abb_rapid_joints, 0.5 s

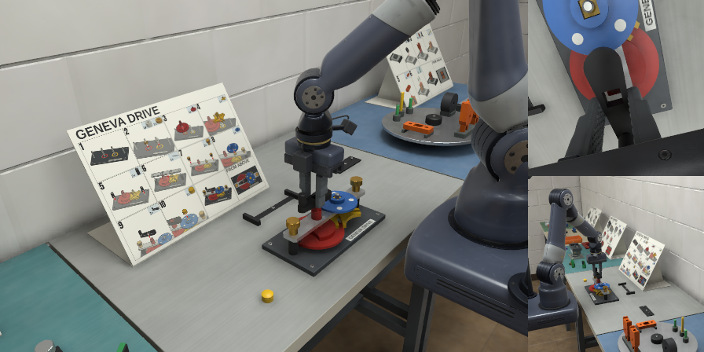R joints -36 24 108 0 48 126, 347 205 962, 0 0 -100, -100 -1 0, 25. Torso joints 532. Base. Camera -114 807 1406, 63 -63 -46, -72 -69 -4
MoveAbsJ [-35.6,24.1,107.7,-0.3,48.2,125.5], vmax, fine, tool0;
g_MoveTo 25.3;
Set_torso [531.8];
Set_base [0.0,0.0,0.0];

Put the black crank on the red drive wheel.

MoveAbsJ [-35.6,25.3,108.3,-0.3,46.5,125.5], vmax, fine, tool0;
g_MoveTo 0.0;
